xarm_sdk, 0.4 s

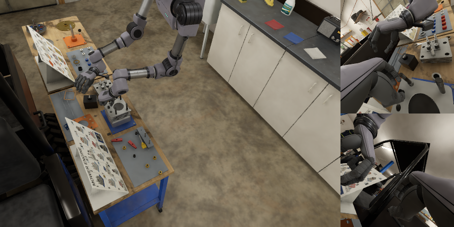R 596 76 191, 61 58 -54, 26 50 83, 30, tips 15 24 125, 22 69 125, 5 70 125, -13 69 122, -33 70 109. L 476 169 137, 0 0 -100, -81 59 0, 26, tips 15 -26 124, 22 -67 125, 5 -67 125, -11 -40 66, -27 -38 59. Base. Camera 566 1137 1256, -30 -55 -78, -92 38 9
right.set_servo_cartesian([595.8, 75.6, 191.2, 123.1, 8.9, 139.3])
right.set_gripper_position(266)
right.move_thumb(14.9, 24.3, 124.5)
right.move_index(22.4, 69.0, 125.4)
right.move_middle(5.0, 69.7, 125.3)
right.move_ring(-12.8, 69.3, 121.8)
right.move_little(-33.0, 70.4, 109.3)
left.set_servo_cartesian([475.8, 168.8, 137.4, 180.0, 0.2, -126.1])
left.set_gripper_position(231)
left.move_thumb(14.9, -26.3, 124.4)
left.move_index(22.3, -67.4, 125.1)
left.move_middle(5.0, -67.4, 124.9)
left.move_ring(-11.3, -40.3, 65.7)
left.move_little(-27.0, -37.5, 59.2)
base.move(0.0, 0.0, 0.0)

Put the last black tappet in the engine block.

right.set_gripper_position(268)
right.move_thumb(14.8, 24.1, 124.6)
right.move_index(22.3, 68.9, 125.6)
right.move_middle(5.0, 69.1, 125.8)
right.move_ring(-13.2, 69.8, 121.8)
right.move_little(-33.1, 70.2, 109.3)
left.set_servo_cartesian([472.0, 174.1, 191.3, 179.9, 0.1, -126.1])
left.move_thumb(14.8, -26.4, 124.3)
left.move_index(22.0, -66.7, 125.1)
left.move_middle(5.0, -66.9, 124.9)
left.move_ring(-11.4, -40.3, 65.8)
left.move_little(-27.1, -37.6, 58.8)
base.move(-0.1, 0.1, 0.0)
